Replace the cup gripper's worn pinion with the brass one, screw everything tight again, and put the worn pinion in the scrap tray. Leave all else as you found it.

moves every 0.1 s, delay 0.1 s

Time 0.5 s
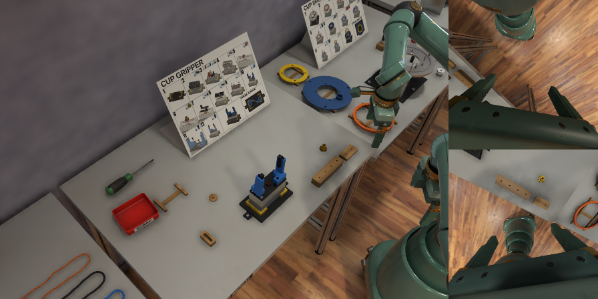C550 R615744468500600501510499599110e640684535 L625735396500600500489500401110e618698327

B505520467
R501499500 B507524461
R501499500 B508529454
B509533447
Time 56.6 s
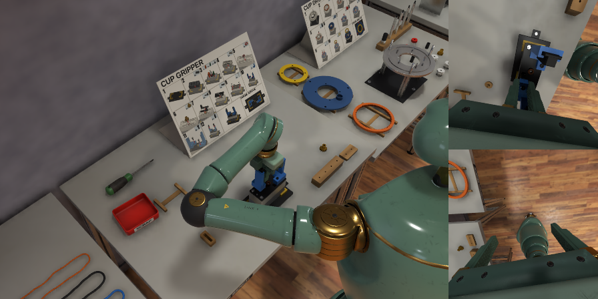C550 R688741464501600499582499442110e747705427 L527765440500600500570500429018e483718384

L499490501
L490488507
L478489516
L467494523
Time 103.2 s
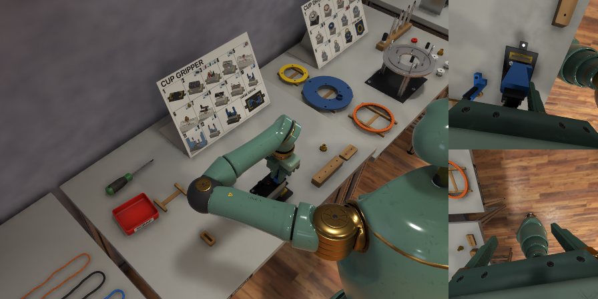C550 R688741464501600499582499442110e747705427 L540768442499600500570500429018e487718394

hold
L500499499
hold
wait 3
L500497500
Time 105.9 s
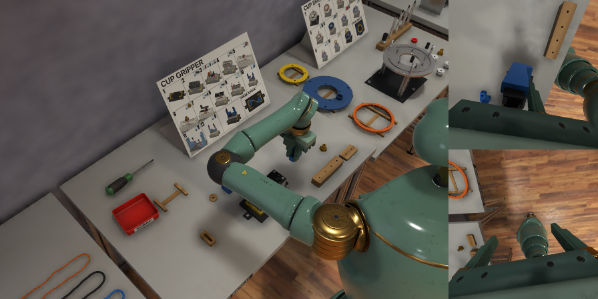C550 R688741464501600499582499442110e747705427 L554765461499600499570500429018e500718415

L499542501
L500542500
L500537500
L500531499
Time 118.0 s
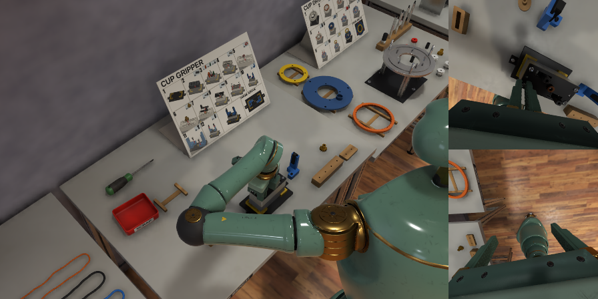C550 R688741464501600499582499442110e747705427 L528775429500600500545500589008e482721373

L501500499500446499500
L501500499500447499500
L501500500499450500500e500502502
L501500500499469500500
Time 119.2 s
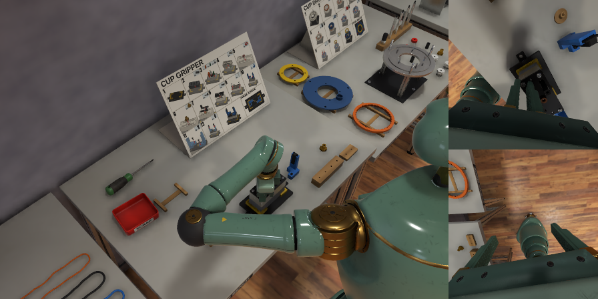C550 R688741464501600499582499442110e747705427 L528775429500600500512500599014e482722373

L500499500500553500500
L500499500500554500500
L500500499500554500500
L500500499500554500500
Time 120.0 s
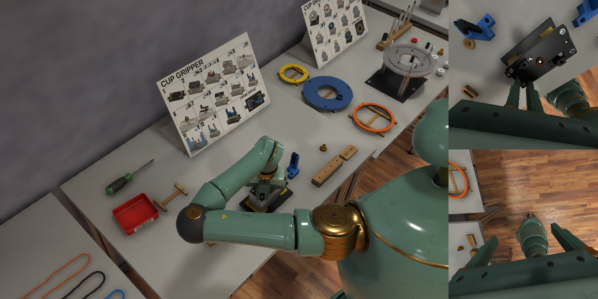C550 R688741464501600499582499442110e747705427 L528775428500600500598500479014e481718373

L500500499500554500500
L500500499500553500500
L500499500500553500500
L500499500500554500500
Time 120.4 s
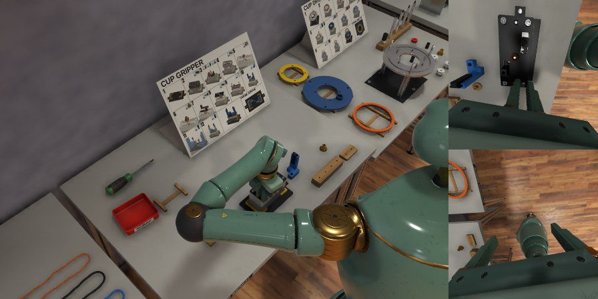C550 R688741464501600499582499442110e747705427 L527775428500600500551500414014e481717373

L500499500500555500500
L499500500500553500500
L499500500500553500500
L500500500500554500500e500494501
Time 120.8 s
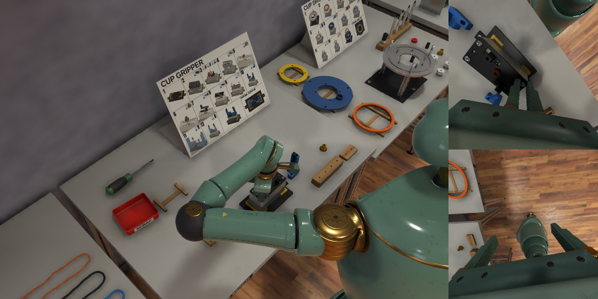C550 R688741464501600499582499442110e747705427 L527775429500600501470500405014e481716373

L500499500500550500500
L500499500500530500500
L500500500500507500486
L500500500500478500500
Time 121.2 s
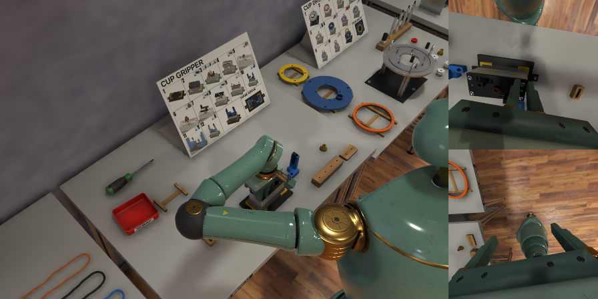C550 R688741464501600499582499442110e747705427 L527775429500600501423501437014e481714373

L501499499500456500500
L501499499500448500500
L501500500500446500500
L501500500500446500500
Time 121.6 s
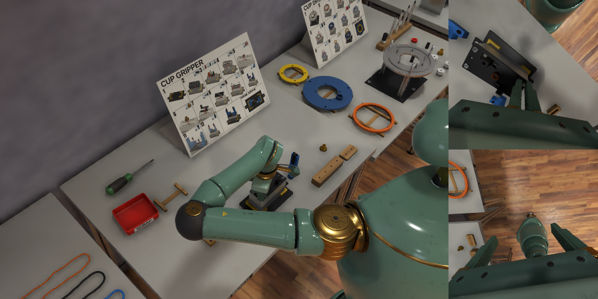C550 R687741464501600499582499442110e747705427 L527775429500600500477500403008e481715373

L501500500500445499500
L501500500500447499500
L501500500500447500500e500500500
L501500500500447500500
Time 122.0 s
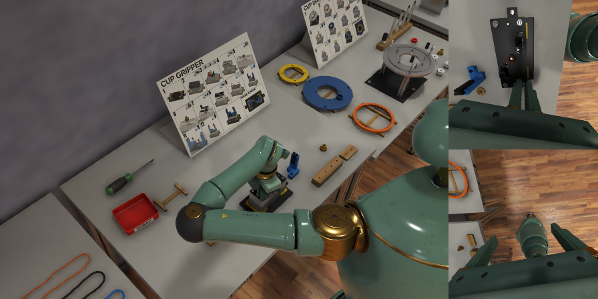C550 R688741464501600499582499442110e747705427 L527775428500600500557500418008e481717373

L501500500500446500500
L501500500500446500500
L501500500500447500500
L501500501501446500500
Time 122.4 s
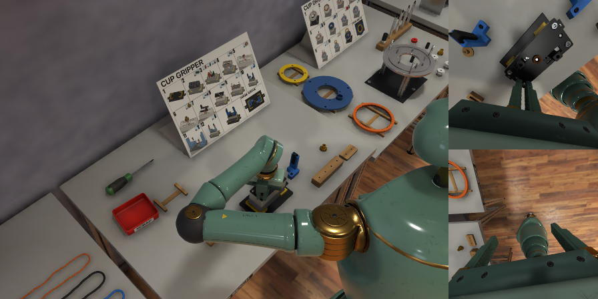C550 R688741464501600499582499442110e747705427 L528775428500600499599500486008e481718373

L500500501501446500500
L500500501500446500500
L500500501500446500500
L500500501500446500500
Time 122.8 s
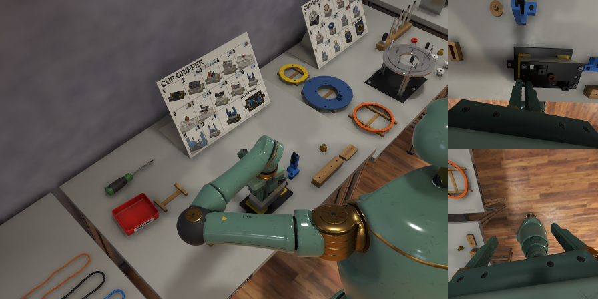C550 R688741464501600499582499442110e747705427 L528774429500600500577500564008e482720373

L500500501500446500500e500501501
L500500500500447500500
L500500500500446500500
L500500500500446500500
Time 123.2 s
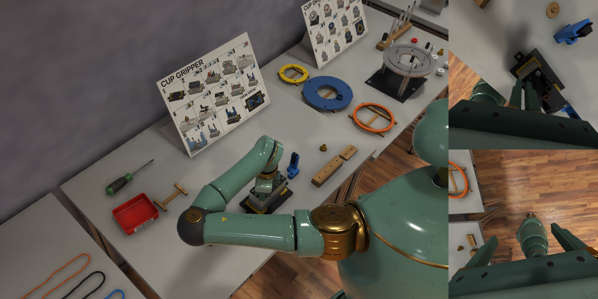C550 R688741464501600499582499442110e747705427 L528774429500600500504500600008e482721373

L500500500500450500500
L500500500500469500500
hold
L500500500500499500500
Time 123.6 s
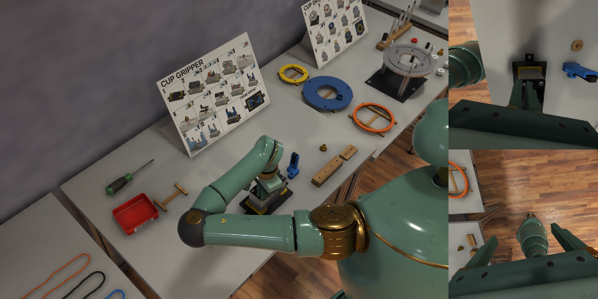C550 R688741464501600499582499442110e747705427 L528774430500600500448500586008e482723373

hold
L500500500500504500514
L500500500500523500506
L500500500500544500500
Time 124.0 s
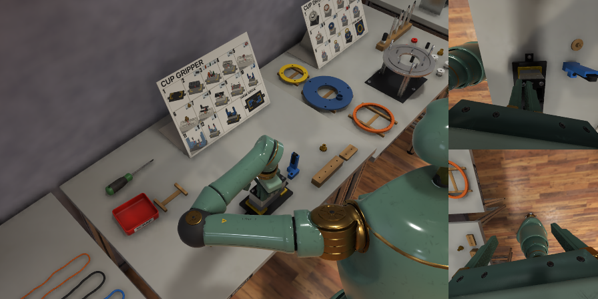C550 R688741464501600499582499442110e747705427 L528774430500600500455500589021e482723373

L500499499500553500500
L500499499500553500500
L500500499500553500500
L500500500500554500500
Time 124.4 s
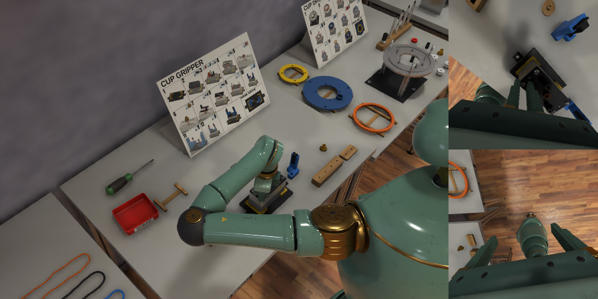C550 R688741464501600499582499442110e747705427 L528774429500600500532500595014e482722373

L500500500500554500500
L500499500501554500500e500494500
L500499499501554500500
L500500499500553500500
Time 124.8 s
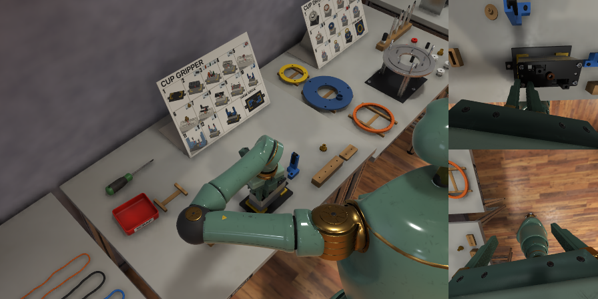C550 R688741464501600499582499442110e747705427 L528774429500600500592500539014e482720373

L500500500500553500500
L500499500500554500500
L500500500500554500500
L500500500500554500500
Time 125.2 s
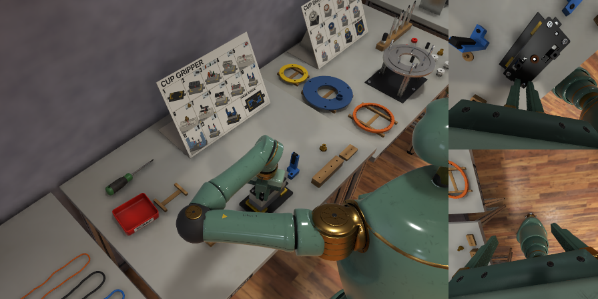C550 R688741464501600499582499442110e747705427 L528774429500600500591500460014e481718373

L500500500500554500500e499492500
L500499500500554500500
L500499499500553500500
L500500499500554500500
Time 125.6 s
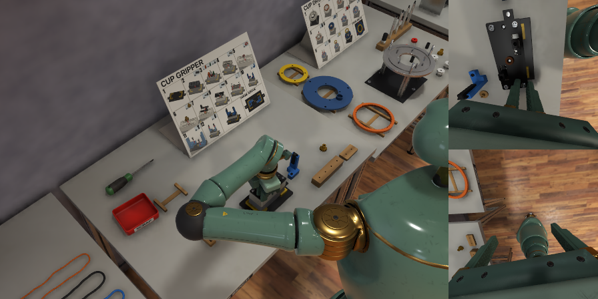C550 R688741464501600499582499442110e747705427 L527775429500600500531500405014e481716374

L500499500500553500500
L500499500500554500500
L500500500500554500500
L500500499500549500500
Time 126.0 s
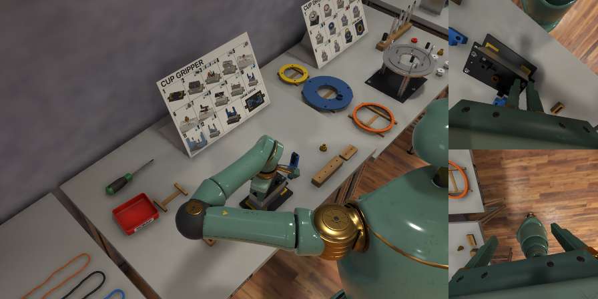C550 R688741464501600499582499442110e747705427 L527774429500600501451500413014e481715374

L500499500500530500500
L500499500500507500486
L501500500500479500500
L501500499500456500500
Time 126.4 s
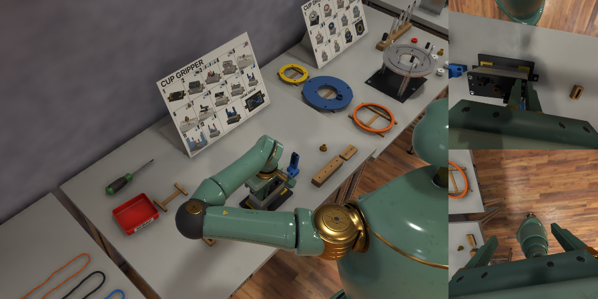C550 R688741464501600499582499442110e747705427 L527774429500600500427500432008e481714374

L501500500500447500500
L501500500500446500500
L501500500500446500500
L501500500500445499500e500501499
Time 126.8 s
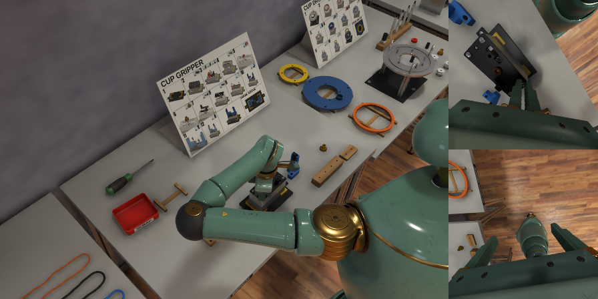C550 R688741464501600499582499442110e747705427 L527774429499600500497500400008e481716374

L501500500501446499500
L500500500501446500500
L500500501500446500500
L501500501500446500500
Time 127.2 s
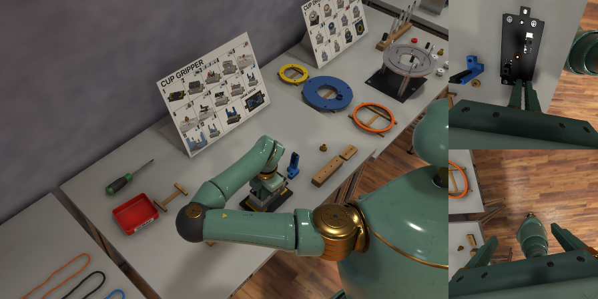C550 R688741464501600499582499442110e747705427 L527774428500600500573500431008e481717373

L501500501500447500500
L501501501500447500500
L501501500500446500500
L501501500501446500500e500501499
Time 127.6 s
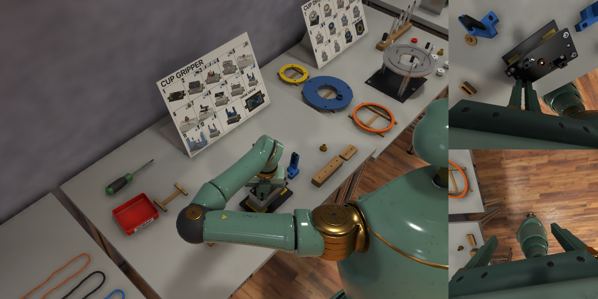C550 R688741464501600499582499442110e747705427 L528774429500600499600500507008e482719373

L500500500500446500500
L500500500500447500500
L500500500500446500500
L500500500500446500500
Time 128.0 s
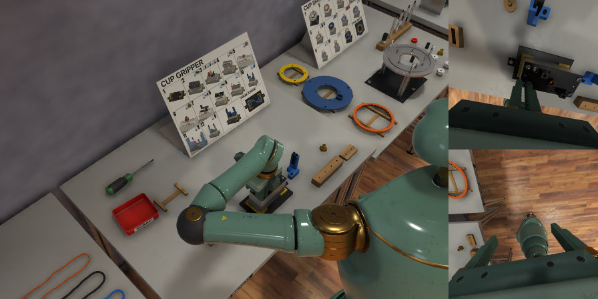C550 R688741464501600499582499442110e747705427 L528774429500600500562500578008e482720373

L500500500500446500500
L500500500500446500500
L500500499500446500500
L500500499500450500500
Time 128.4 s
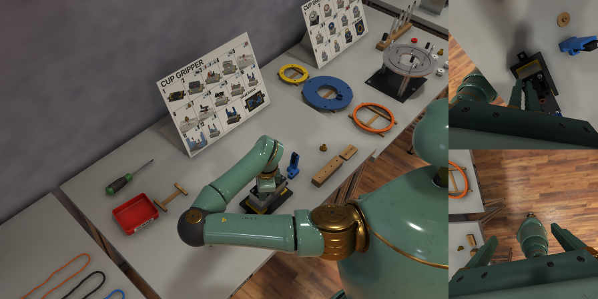C550 R688741464501600499582499442110e747705427 L528774429500600500484500599008e482722373

L500500499500469500500
L500500499500489500500
hold
hold
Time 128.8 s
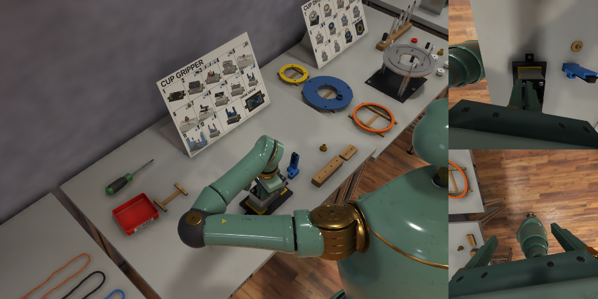C550 R688741464501600499582499442110e747705427 L528774430500600500448500585008e482723373

L500500499500524500515
L500500499500547500506e500493501
L500500499500553500500
L500499500500553500500
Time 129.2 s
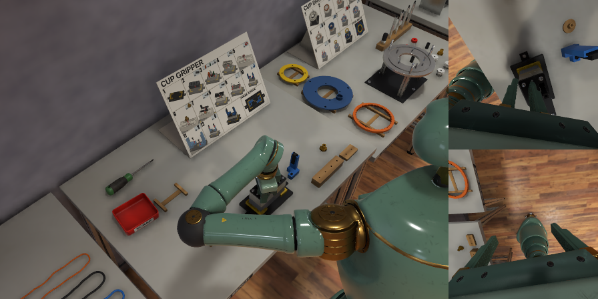C550 R688741464501600499582499442110e747705427 L528774429500600500491500600014e482722373

L500499500500554500500
L500500500500554500500
L500500500500554500500
L500500500500554500500
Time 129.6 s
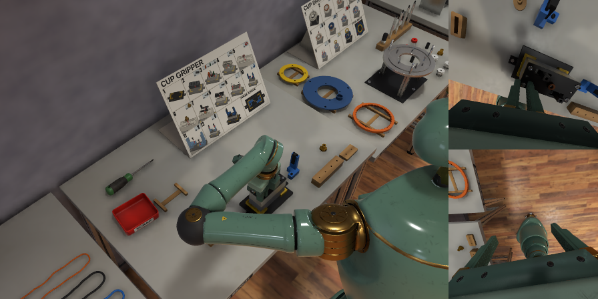C550 R688741464501600499582499442110e747705427 L528774429500600499568500573014e482720373

L500499500501553500500
L500499500501554500500
L500499499500553500500
L500500499500553500500e500493501
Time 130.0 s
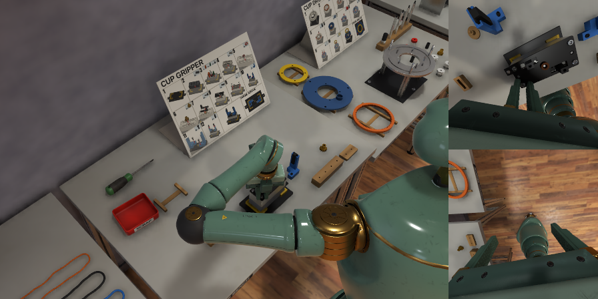C550 R688741464501600499582499442110e747705427 L528774429500600500600500499014e482719373

L500500500500554500500
L500500500500554500500
L500500500500553500500
L500499500500553500500
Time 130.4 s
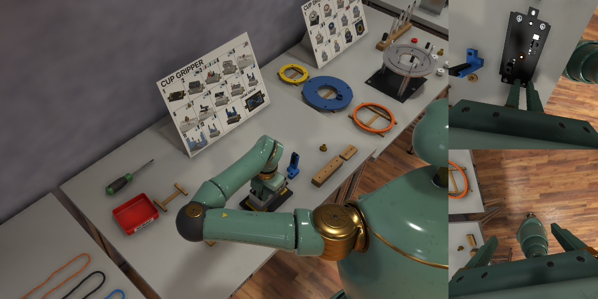C550 R688741464501600499582499442110e747705427 L527775429500600500567500426014e481717373

L500499500500554500500
L500500499500554500500
L501500499500554500500
L501499499500553500500
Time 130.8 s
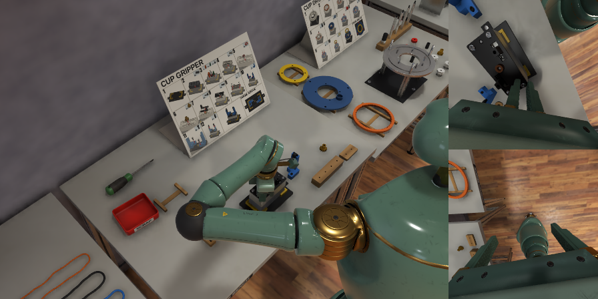C550 R688741464501600499582499442110e747705427 L527774429500600500490500401014e481716373

L500499500500553500500
L500500500500550500500
L500500500500531500500
L500500500500506500486
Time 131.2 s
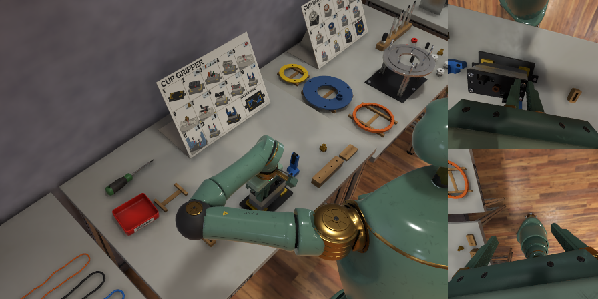C550 R688741464501600499582499442110e747705427 L527774429500600501425500434014e481715373

L500500500500478500500e499498499
L500500500500456500500
L500500500500448500500
L500500500500446500500
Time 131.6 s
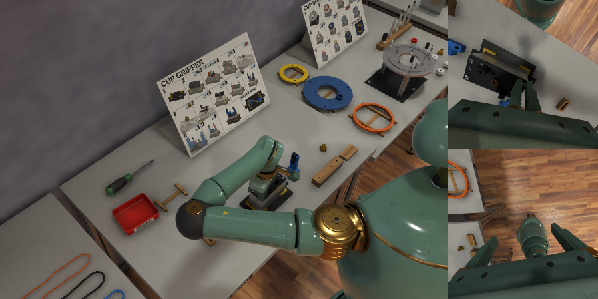C550 R688741464501600499582499442110e747705427 L527774429500600500458500409008e481714374

L500500500500447500500
L500500500500447500500
L500500500500446500500
L500500499500446500500
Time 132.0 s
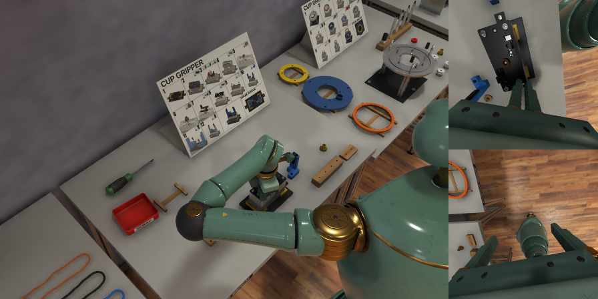C550 R688741464501600499582499442110e747705427 L527774429500600500538500407008e481716374

L500500499500446500500
L500500499500446500500e500500499
L500500499500446500500
L500500499500446500500
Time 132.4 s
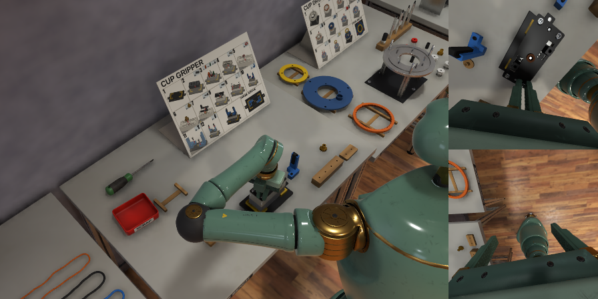C550 R688741464501600499582499442110e747705427 L528774429500600500594500466008e481717373

L500500499500447500500
L500500499500447500500
L501500499500447500500
L501500499500446500500
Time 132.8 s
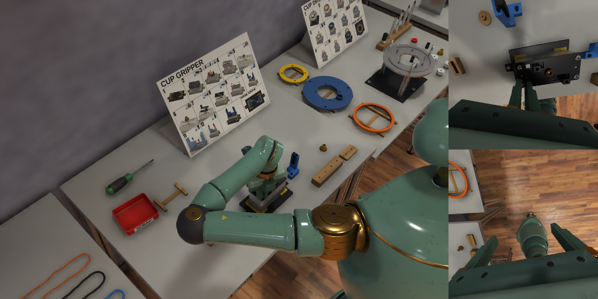C550 R688741464501600499582499442110e747705427 L528774429500600500588500547008e482719373

L500500500500446500500
L500500500500446500500
L500500500500447499500e501501501
L500500500500447499500
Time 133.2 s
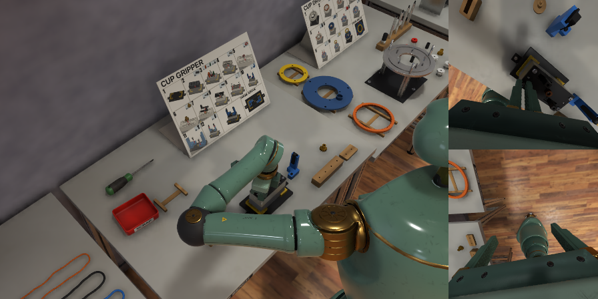C550 R688741464501600499582499442110e747705427 L528774429500600500525500597008e482721373

L500500500500446500500
L500500500500451500500
L500500500500470500500
L500500500500490500500
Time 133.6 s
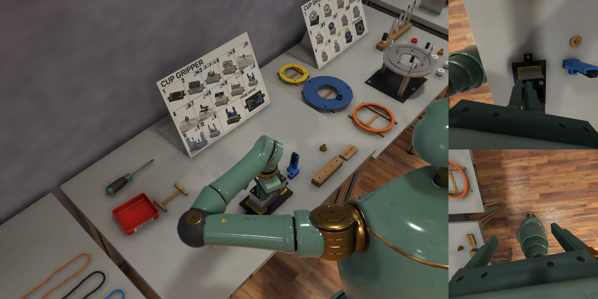C550 R688741464501600499582499442110e747705427 L528774429500600500452500588008e482722373

L500500500500498500500
hold
L500500500500504500514
L500500500500523500506
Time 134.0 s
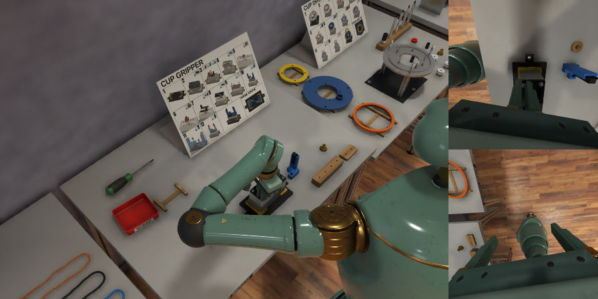C550 R688741464501600499582499442110e747705427 L528774429500600500449500586009e482723373

L500500500500543500500
L500500500500553500500
L500500499500554500500
L500499499500554500500
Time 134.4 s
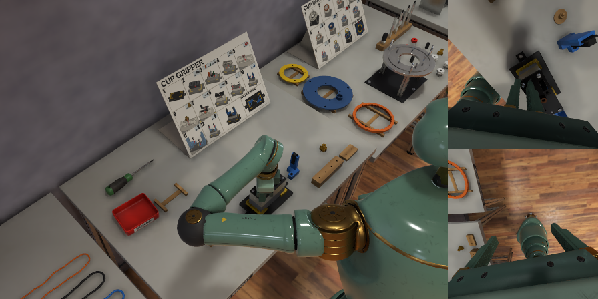C550 R688741464501600499582499442110e747705427 L528775429500600500512500599014e482722373

L501499500500554500500
L500499500500554500500
L500499499500554500500
L500500499500553500500e500493501
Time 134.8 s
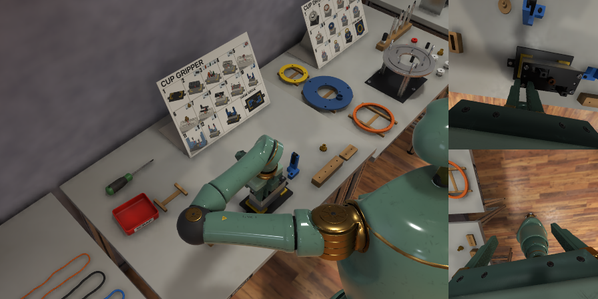C550 R688741464501600499582499442110e747705427 L528774429500600500582500558014e482720373

L500500500500553500500
L500499500500554500500
L501499500501554500500
L500500499500554500500
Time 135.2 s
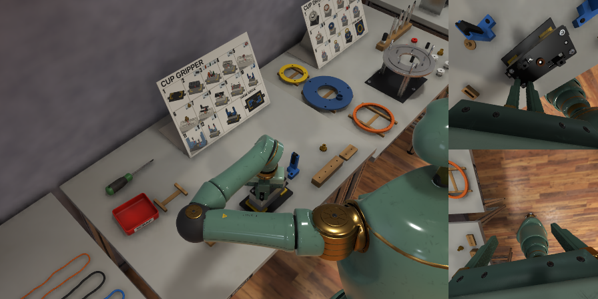C550 R688741464501600499582499442110e747705427 L528774429499600500598500479014e482718373

L500500499500553500500
L500500500500553500500
L500499500500554500500
L500499500500554500500
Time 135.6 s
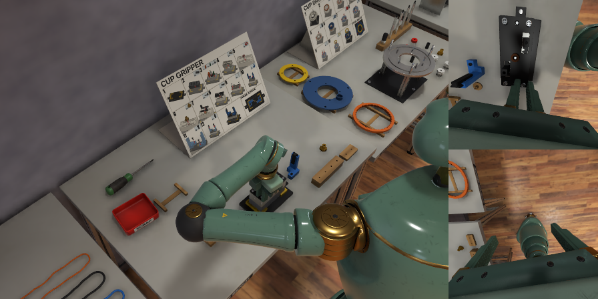C550 R688741464501600499582499442110e747705427 L527774429499600500550501414014e481717373

L500500500500553500500
L500500499500553500500
L501500499500554500500e500493501
L501500500500554500500
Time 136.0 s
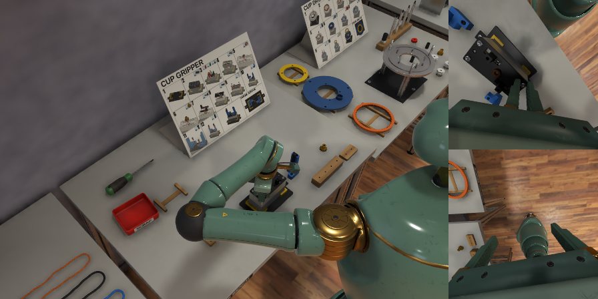C550 R688741464501600499582499442110e747705427 L527775429500600501470501405014e481716373

L500499500500550500500
L500500500500531500500
L500500500500506500486
L500499499499478500500
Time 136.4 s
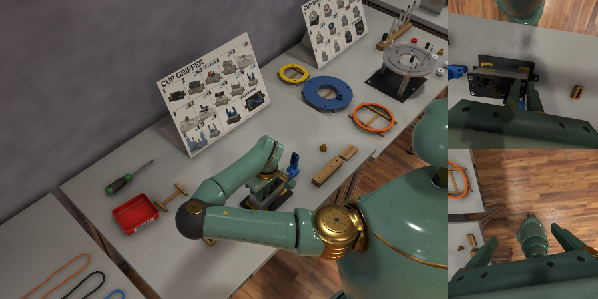C550 R688741464501600499582499442110e747705427 L527775429500600501423501436014e481714373

L500499499499456500500
L501499500500448500500
L501499500500447500500
L500499500500446500500
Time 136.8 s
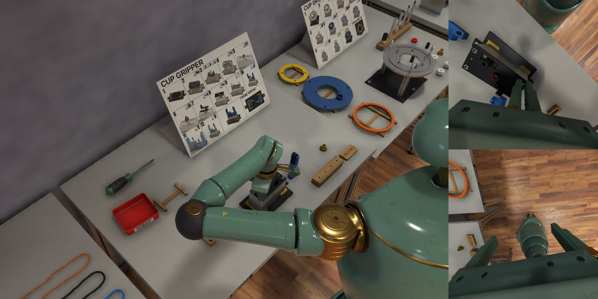C550 R688741464501600499582499442110e747705427 L527775429500600500477500403008e481715373

L500499500500446500500
L500499500500446500500
L500499500500446500500
L500499500500446500500
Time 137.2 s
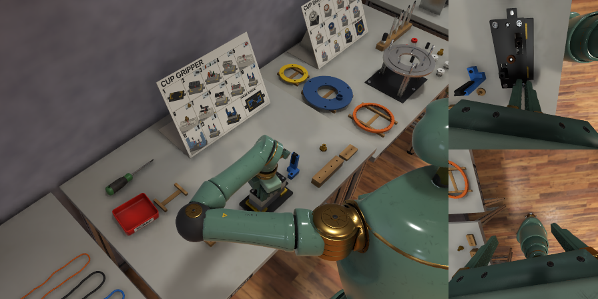C550 R688741464501600499582499442110e747705427 L527775429500600500557500418008e481717373

L500499500500446501500e499500499
L500499500500446501500
L501499500500446500500
L501499500500446500500
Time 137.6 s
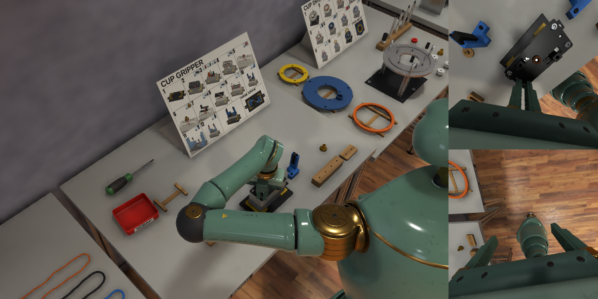C550 R688741464501600499582499442110e747705427 L528774429500600500599500486008e481718373

L500499500500446500500
L500499500500447500500
L500499500500446500500
L500500499500446500500
